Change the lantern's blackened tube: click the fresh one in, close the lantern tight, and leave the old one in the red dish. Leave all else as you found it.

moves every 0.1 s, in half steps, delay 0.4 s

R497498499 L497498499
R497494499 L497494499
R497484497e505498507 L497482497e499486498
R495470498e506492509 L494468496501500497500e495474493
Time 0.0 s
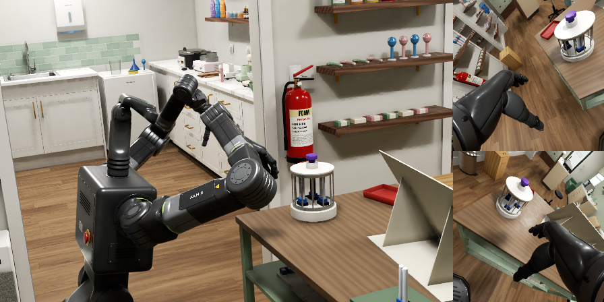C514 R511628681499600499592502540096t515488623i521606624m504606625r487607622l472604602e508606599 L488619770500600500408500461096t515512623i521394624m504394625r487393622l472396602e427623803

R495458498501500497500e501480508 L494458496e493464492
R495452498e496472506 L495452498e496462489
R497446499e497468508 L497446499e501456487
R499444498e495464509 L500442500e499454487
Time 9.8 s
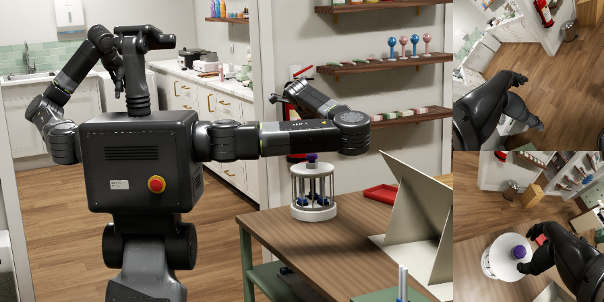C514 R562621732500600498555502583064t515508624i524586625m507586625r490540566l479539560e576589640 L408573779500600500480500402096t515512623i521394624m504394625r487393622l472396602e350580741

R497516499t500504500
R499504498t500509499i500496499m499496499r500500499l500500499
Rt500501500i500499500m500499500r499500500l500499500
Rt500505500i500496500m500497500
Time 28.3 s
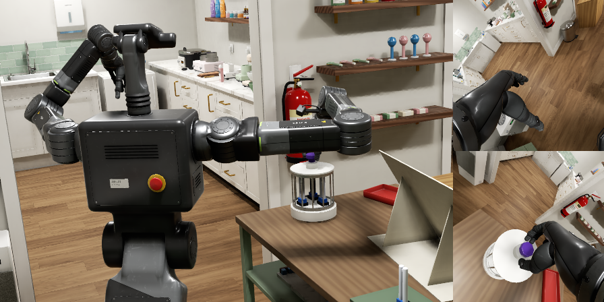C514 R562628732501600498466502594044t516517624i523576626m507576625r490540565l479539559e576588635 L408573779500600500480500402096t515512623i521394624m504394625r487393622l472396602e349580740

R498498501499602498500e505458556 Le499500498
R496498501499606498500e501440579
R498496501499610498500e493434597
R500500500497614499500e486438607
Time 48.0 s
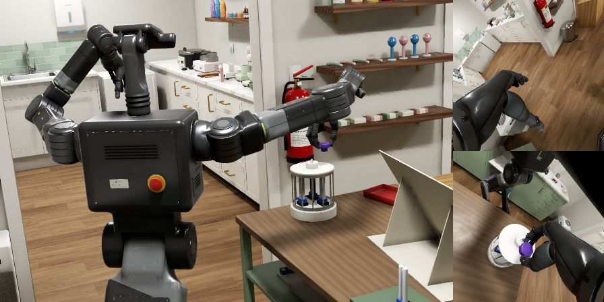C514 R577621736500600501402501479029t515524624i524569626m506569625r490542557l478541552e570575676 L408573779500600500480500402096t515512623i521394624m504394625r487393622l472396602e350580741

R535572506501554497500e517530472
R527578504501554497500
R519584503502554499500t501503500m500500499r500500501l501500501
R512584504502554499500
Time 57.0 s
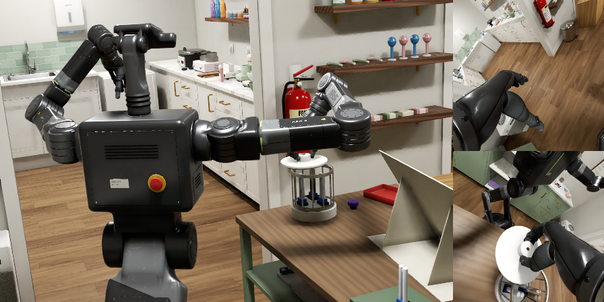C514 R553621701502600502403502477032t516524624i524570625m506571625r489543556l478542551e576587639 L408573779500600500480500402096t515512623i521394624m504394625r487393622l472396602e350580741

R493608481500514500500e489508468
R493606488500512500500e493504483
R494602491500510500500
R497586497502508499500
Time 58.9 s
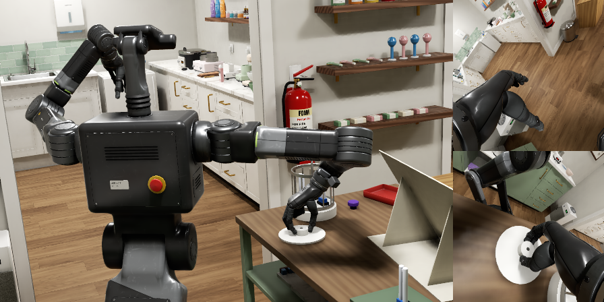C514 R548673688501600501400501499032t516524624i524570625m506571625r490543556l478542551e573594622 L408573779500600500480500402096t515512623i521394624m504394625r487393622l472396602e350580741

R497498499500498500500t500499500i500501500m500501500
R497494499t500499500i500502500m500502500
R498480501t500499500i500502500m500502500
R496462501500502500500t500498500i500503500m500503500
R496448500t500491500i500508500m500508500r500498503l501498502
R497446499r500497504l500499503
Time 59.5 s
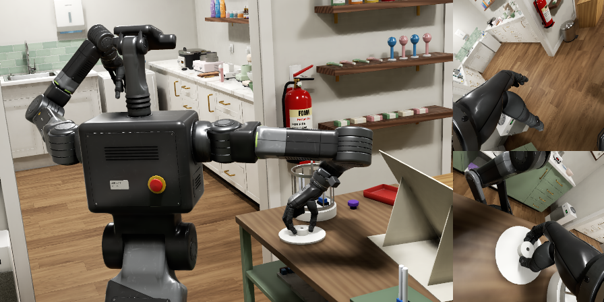C514 R548673688501600501400501499035t515522625i524571625m506572625r490543556l478542551e573594622 L408573779500600500480500402096t515512623i521394624m504394625r487393622l472396602e350580741

R497464499r500498507l501498505
Rl500499504
Rr500499503l500500502
Rr500500502l500500502
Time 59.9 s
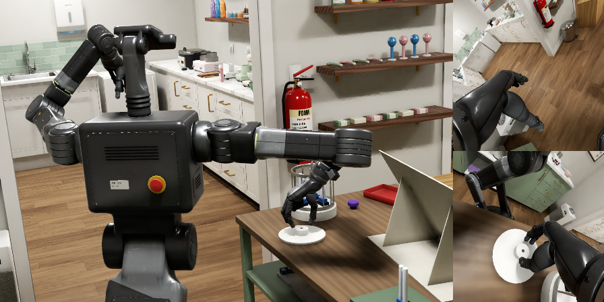C514 R548665688501600501400501499047t515516625i524578625m506579625r490542558l478541552e572594619 L408573779500600500480500402096t515512623i521394624m504394625r487393622l472396602e350580741

Rr500500502
R498498501i500501500r500500502
Ri499502500m500499500l500500501
Rt500494501i498508502m499490497
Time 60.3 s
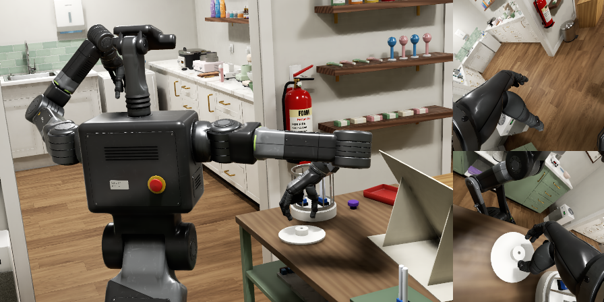C514 R548662687501600501400501499054t515512624i524580625m506582625r490540564l478540557e572594618 L408573779500600500480500402096t515512623i521394624m504394625r487393622l472396602e350580741

Rt500486501i495516501m499471480
Rt500480499i494518499m500466461
Rt500482498i494515497m501477458l501500501
Rm501492473
hold
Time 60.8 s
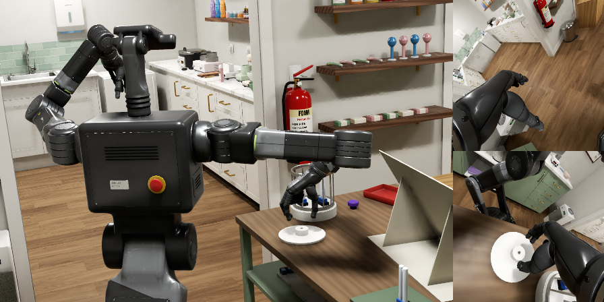C514 R548662688501600501400501499057t515508625i523587627m505574623r490540566l478540559e572594618 L408573779500600500480500402096t515512623i521394624m504394625r487393622l472396602e350580741

Rm500499496
hold
R498482501t500510501i499495501
R498456501502496499500t500516501i499489501e496508491
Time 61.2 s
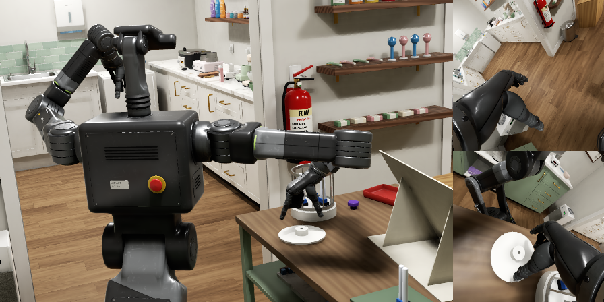C514 R548662688501600501400501499071t515488623i516605624m506544577r490540566l479540559e572594618 L408573779500600500480500402096t515512623i521394624m504394625r487393622l472396602e350580741

R500430504504494499500t500515501i500488501e496510491
R502410510504492500500t500513500i500488500e500506500
R505398517504490500500t500513500i500487500
R506398526504488500500t500514500i500487500
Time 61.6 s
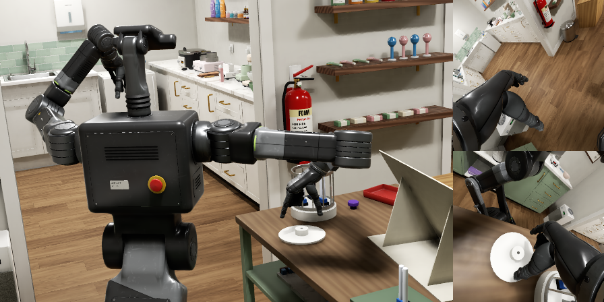C514 R548659688501600501400501499063t515494624i515602625m506543575r490540566l479540559e572594618 L408573779500600500480500402096t515512623i521394624m504394625r487393622l472396602e350580741

R510402541507486502500t500512500i500488500
R516410558507486502500t500510500i500488500
R520428574507486502500t500508500i500488500
R524446587507486502500t500508500i500490500
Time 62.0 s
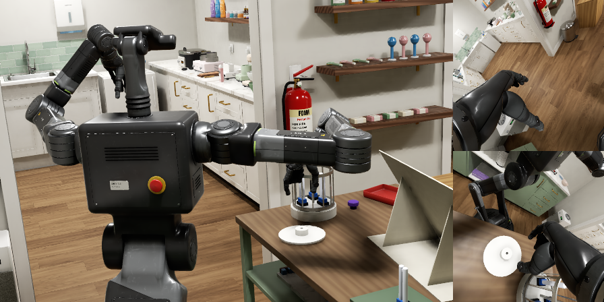C514 R549641690501600505400502492037t515512624i515584625m506543575r490540566l479540559e572595618 L408573779500600500480501402096t515512623i521394624m504394625r487393622l472396602e350581741

R527464597509486501500t500508498i501490498m500501499r500501499l500500499e510460595
R526484599509486501500t500499500i500498500m500501500r500501500l500499500e501460596
R527496601509488501500t500502499i500497499e495466597
R530500602509488501500t501515496i502485495m500500498r500500499l500500499
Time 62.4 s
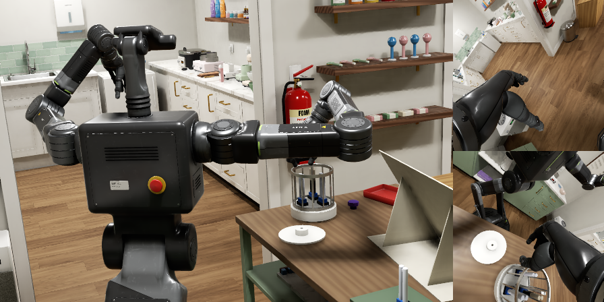C514 R553623704499599511402501482016t515525624i515569625m506543575r490540566l479540559e575591631 L408573779500600501480501402096t515512623i521394624m504394625r487393622l472396602e350581741

R528514592506488500500t500500501i500501501m500499500r500500501l500500501
R523538581506490500500t500502500i500498500r500499500l500501500
R516554556506492500500t499492502i498509502m500500501r500500501l500500501
R507558528i499505501
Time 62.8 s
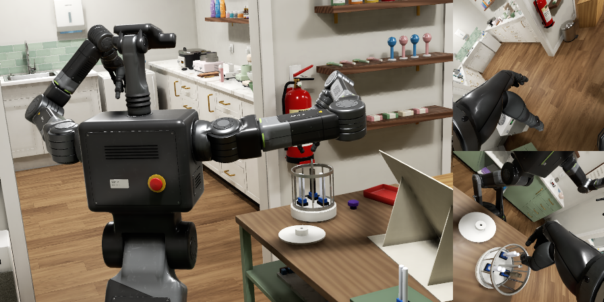C514 R560620725496599517404501473009t515529623i516563624m506544574r490541566l479539559e576583652 L408574779500600500480500402096t515512623i521394624m504394625r487393622l472396602e350580741

R502546506504498499500
R499522498
hold
R497498499
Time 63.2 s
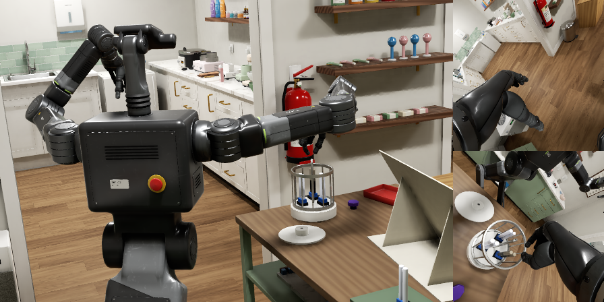C514 R564630741493598520406501466008t515530624i515563625m506543574r490540566l479539560e573583671 L408574779500600500480500402096t515512623i521394624m504394625r487393622l472396602e350580741

hold
hold
hold
hold
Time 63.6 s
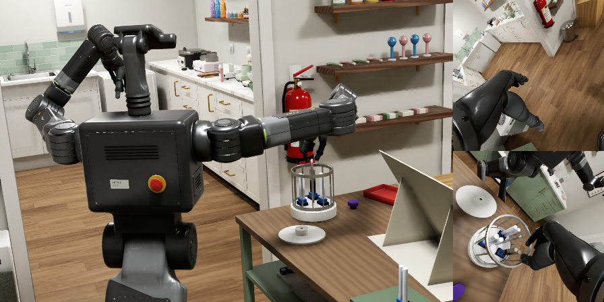C514 R565633741494598521406501466010t515529624i515564625m506544574r490540566l478539560e573584670 L408573779500600500480501402096t515512623i521394624m504394625r487393622l472396602e350580741

hold
hold
R497496497
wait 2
R499498496
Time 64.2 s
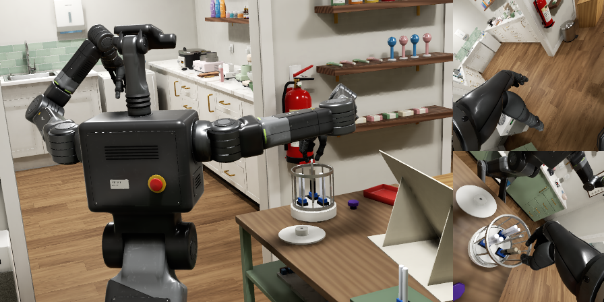C514 R565633741494598521406501466010t515528624i515564625m506544574r490540566l478539560e573584671 L408573779500600500480500402096t515512623i521394624m504394625r487393622l472396602e350580741

hold
R497500497500498500500
R497510499e498496505
R499524498500498500500
R501530497500498500500
R499532498
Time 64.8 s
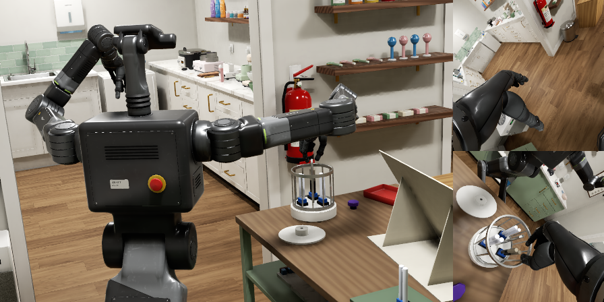C514 R565634741494598521406501466010t515528624i515564625m506544574r490540566l478539560e573585670 L408573779500600500480500402096t515512623i521394624m504394625r487393622l472396602e350580741

R497530499
R497526499
R499514498
hold
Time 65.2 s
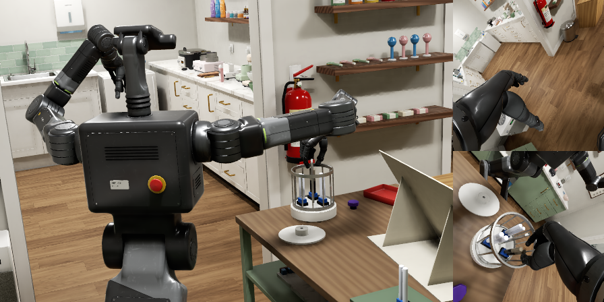C514 R565639741493598521407501464010t515528624i515564625m506544574r490540566l478539560e573585671 L408573779500600500480500402096t515512623i521394624m504394625r487393622l472396602e350580741

hold
hold
Rt500505500i500496500
R497496499500498500500
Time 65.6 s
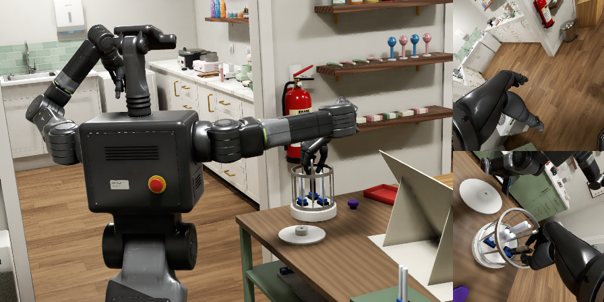C514 R565644741493598521407501464010t515528624i515564625m506544574r490540566l478539560e573587671 L408573779500600500480500402096t515512623i521394624m504394625r487393622l472396602e350580741

Ri500495500
Rt500504500i500495500
Ri500499500
Rt500504500
R497496497500498500500t501503499i501495498l500500499
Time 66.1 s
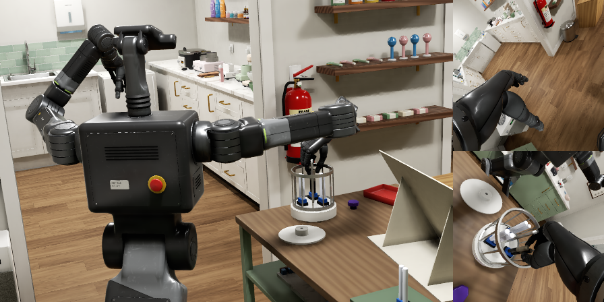C514 R565644741493598521407501463005t515533624i515561625m506543574r490540566l478539560e573587671 L408573779500600500480500402096t515512623i521394624m504394625r487393622l472396602e350580741

R497494497t501506498i502490497m500500498r500500498l500500498
R497478499t501509497i502486496m500500497r500500497l501500497
R497458499500504500500i502489496m500500497r500500497
R497438497t501511496i502489496m500500497r500500497l501501497
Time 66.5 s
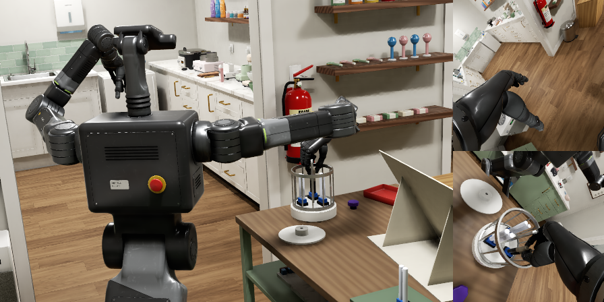C514 R565644741493598520407501463001t515535624i515560626m506544574r490540566l478539560e572587672 L408573779500600500480500402096t515512623i521394624m504394625r487393622l472396602e350580741

R499428496m500500497r500500497e499474496
R497422499i501490497m500500497r500500497l500500498e496470501
R496422501m500500497r500500497l500500498e494472507
R496422501
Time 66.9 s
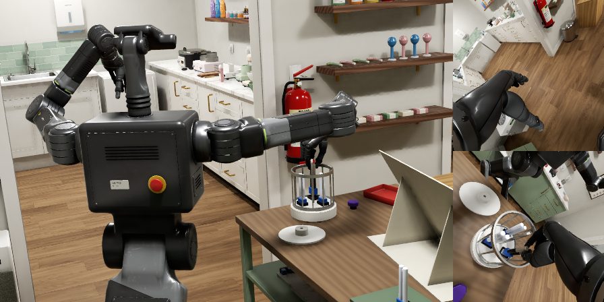C514 R565638741493598520407501464001t515535624i516557625m506544571r490540563l479539557e573586671 L408574779500600500480500402096t515512623i521394624m504394625r487393622l472396602e350580741

R500422500499502498500i502489496m500500497r500501497l500501498
R504438500497518497500
R512456504492534497500m500500497l500501498
R523474504490546497500m500501498r500501499
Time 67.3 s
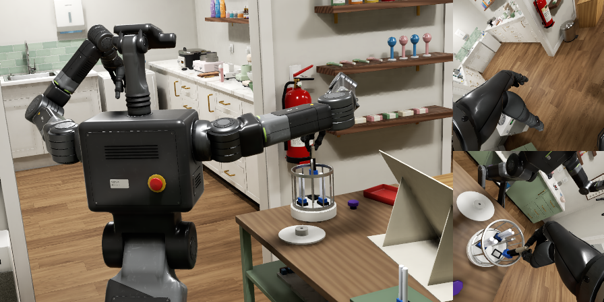C514 R565620741493598521407501464000t515535624i516557626m506544567r490540559l479540553e572579672 L408574779500600500480500402096t515512623i521394624m504394625r487393622l472396602e350580741

R529486508491552499500
R532494509489554500500e502494488
R530496510489552500500m500500499r499501499l500501500e502492488
R530496510490552502500
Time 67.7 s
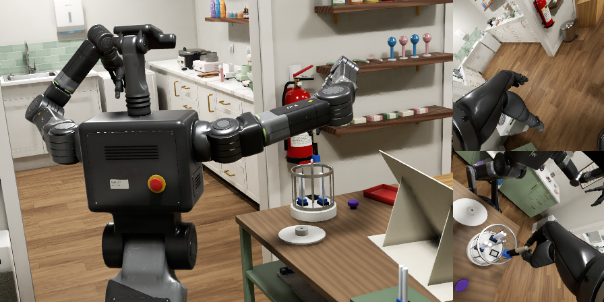C514 R568611742498598518402501480000t515535624i516557625m506544564r490541557l478541552e571577672 L408573779500600500480500402096t515512623i521394624m504394625r487393622l472396602e350580741

R530496510490554502500
R532498509490554502500
R532496509491552504500
R532496509491552506500
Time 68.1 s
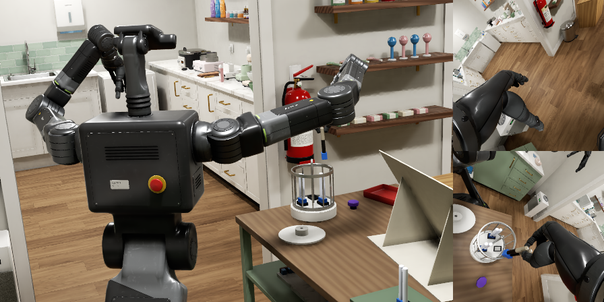C514 R575610743503600509402501519001t515535624i516557625m506545563r490542556l478542551e572576669 L408573779500600500480500402096t515512623i521394624m504394625r487393622l472396602e350580741

R530498510491552506500
R533500508494552507500e503496486
R535500508494554507500
R535500508495554509500
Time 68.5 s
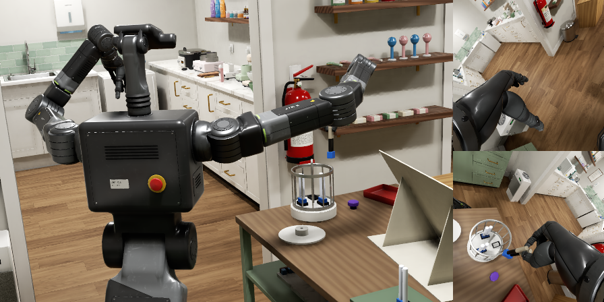C514 R582610745502600500417501556001t515535624i516557625m506545563r490543556l478542551e573576667 L408574779500600500480500402096t515512623i521394624m504394625r487393622l472396602e350580741

R533500508495552509500
R535502508495552509500
R535502508497554510500
R535502508500554511500
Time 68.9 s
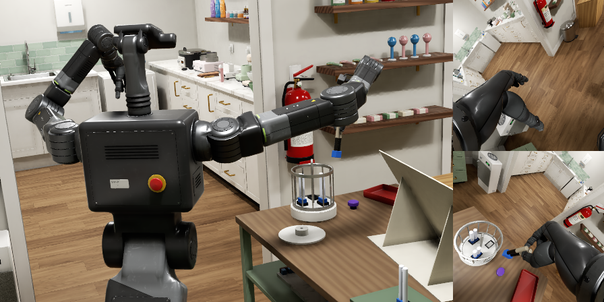C514 R589610747495600495445501583001t515535624i516557625m506545563r490543556l478542551e573576665 L408573779500600500480500402096t515512623i521394624m504394625r487393622l472396602e350580741

R535504508500554511500
R537506507499552509500e502498488
R537506507500552511500e500496489
R538506509502552510500
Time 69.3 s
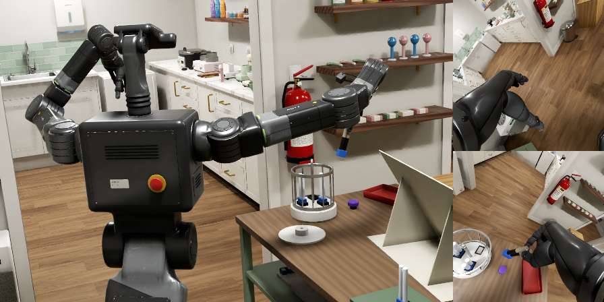C514 R596611749485599496481501598001t515535624i516557625m506545563r490543556l478542551e574577663 L408574779500600500480500402096t515512623i521394624m504394625r487393622l472396602e350580741

R538508509504554509500
R540510508506554509500
R541514505506554509500
R542518507506552509500
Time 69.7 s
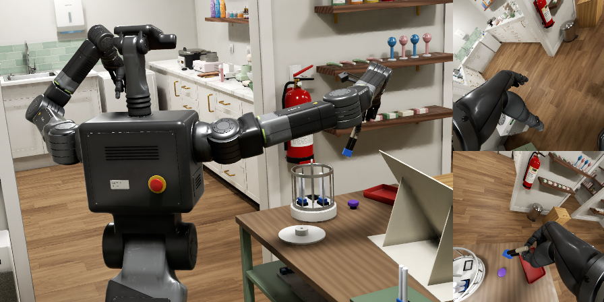C514 R604613752477597503520502598001t515535624i516557625m506545563r490543556l478542551e574577660 L408574779500600500480500402096t515512623i521394624m504394625r487393622l472396602e350581741

R542522509507552508500
R544526508507554508500e500498504
R547534510509554507500t502511497
R547548511510554505500
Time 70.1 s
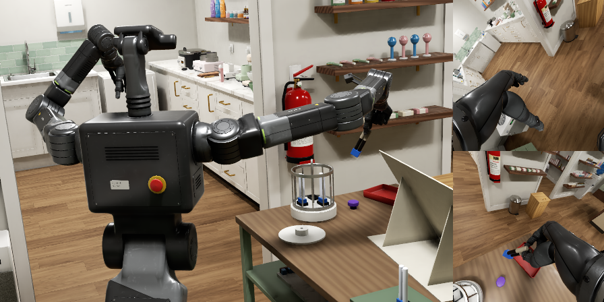C514 R614617755474595518560502580001t515535624i516557625m506545563r490543556l478542551e575578658 L408573779500600500480500402096t515512623i521394624m504394625r487393622l472396602e350581741

R547566510509552505500
R542582509508542503500
R533590508504528500500
R519582503502510499500
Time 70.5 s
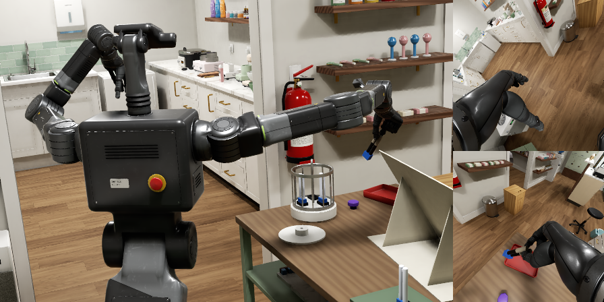C514 R623623758477592532583501555001t515535624i516557625m506545563r490543556l478542551e575578659 L408573779500600500480500402096t515512623i521394624m504394625r487393622l472396602e350580741

R507562502
R501530497499496498500
R499508496
R497496497
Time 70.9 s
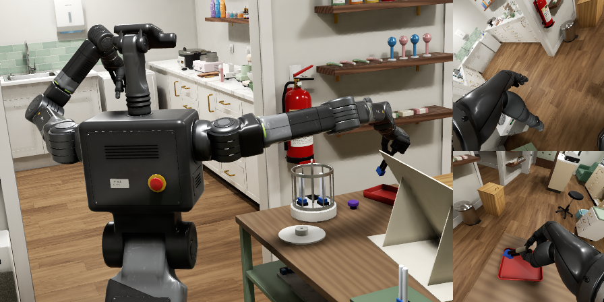C514 R632641761485590540595502532001t515535624i516557625m506545563r490543556l478542551e574583666 L408574779500600500480500402096t515512623i521394624m504394625r487393622l472396602e350580741

hold
hold
hold
R491518499t502510497i501491497
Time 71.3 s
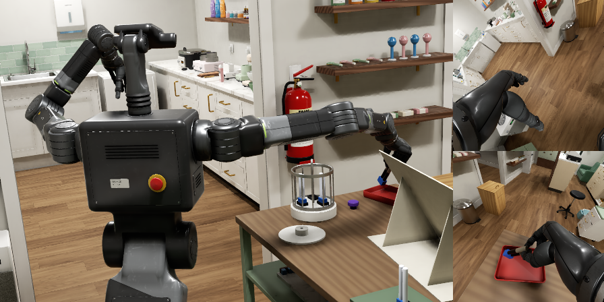C514 R633648761485590540594501534001t515535624i516557625m506545563r490543556l478542551e573587669 L408573779500600500480500402096t515512623i521394624m504394625r487393622l472396602e350580741

R486536497t502508498i501493498
R488538496t502507498i501494498
R494528496t502506498m500500501
R499520492t501506498i500494498r500500501l501499501
R502516484i500495498m500500502
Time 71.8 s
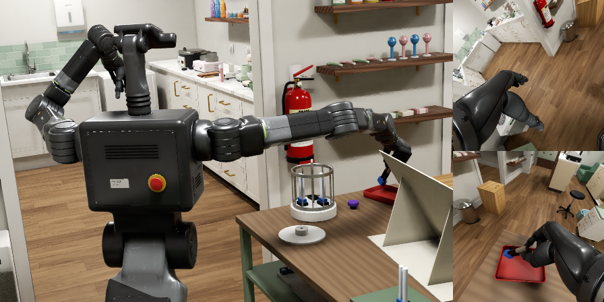C514 R633649761485590540594501534001t516535624i516557625m506545563r490543556l478542551e573588669 L408573779500600500480500402096t515512623i521394624m504394625r487393622l472396602e350580741

R507518474t500505499r500500502l501499501
R509524468m500499502l500500501
R509530468l500500501
R508534471i501496499
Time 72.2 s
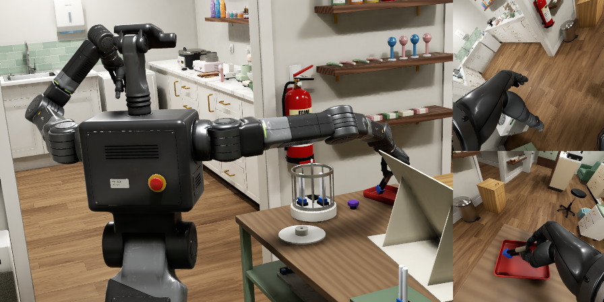C514 R631657760485590540594501534001t516535624i516557625m506545563r490542556l478542551e573590670 L408573779500600500480500402096t515512623i521394624m504394625r487393622l472396602e350580741

R505536474
R505536479m500500501r500499501l501499501
R502536484
R499534487
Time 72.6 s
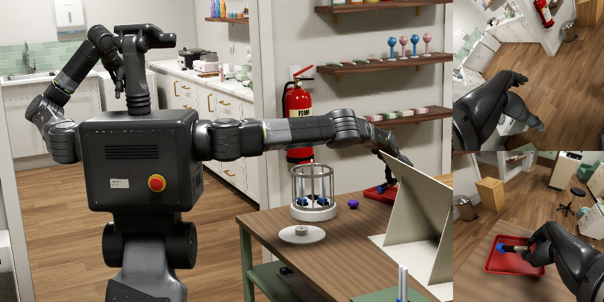C514 R634663755485590540594501534000t516536624i516556625m506544565r490542558l478541553e574593667 L408573779500600500480500402096t515512623i521394624m504394625r487393622l472396602e350580741

R500518494
R499504496
hold
hold
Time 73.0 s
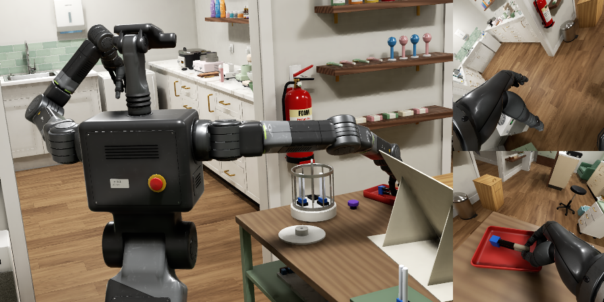C514 R635671750485590540594501534000t516537624i517556625m507544566r490542559l479540554e574597666 L408573779500600500480500402096t515512623i521394624m504394625r487393622l472396602e350580741

hold
Rt501512496i502488496m500500501r500500501l500500501
Rt502525488i504475488
Rt504536479i507465478m500501499r500501499l500501499e501516491
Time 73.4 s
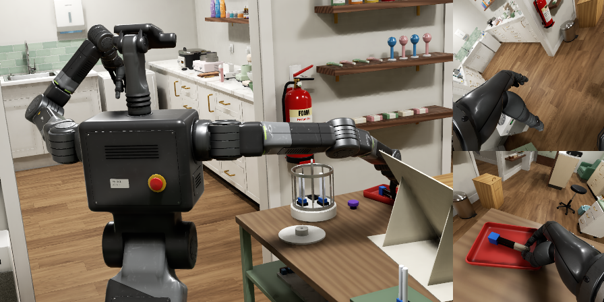C514 R635674750485590540594501534000t516537624i517556625m507544566r490541559l479540554e574599666 L408573779500600500480500402096t515512623i521394624m504394625r487393622l472396602e350580741

Ri507465478m500501497r500501497l500501498
R499498496e500520489
Rt506534481m500500498r500501498l500501498e500522489
Rm500500498r500501498e500522489
Re499520492
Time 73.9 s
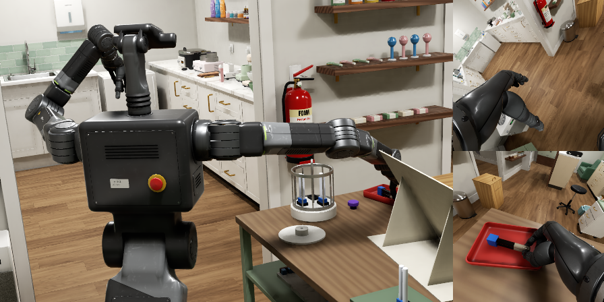C514 R635674750485590540594501534000t515539623i517555625m507544567r490542560l478540554e574600666 L408574779500600500480500402096t515512623i521394624m504394625r487393622l472396602e350580741

Re497520493
Re496520495
Re496520495
Re496522495
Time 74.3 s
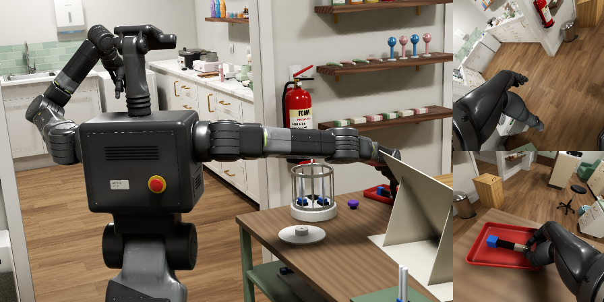C514 R635674750485590540594501534000t515540623i516555625m507545564r490543557l478542551e574604663 L408574779500600500480500402096t515512623i521394624m504394625r487393622l472396602e350581741

Re496522495
Re495524498
Re493524498
Re493524498
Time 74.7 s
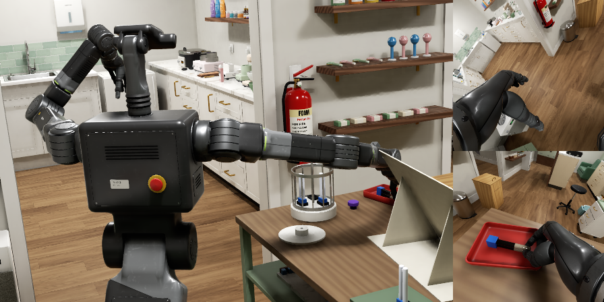C514 R635674750485590540594501534000t515540623i516555625m507545563r490543556l478542551e573608662 L408573779500600500480500402096t515512623i521394624m504394625r487393622l472396602e350580741

Re493524498
Re492526501
Re491526504
Re489526504
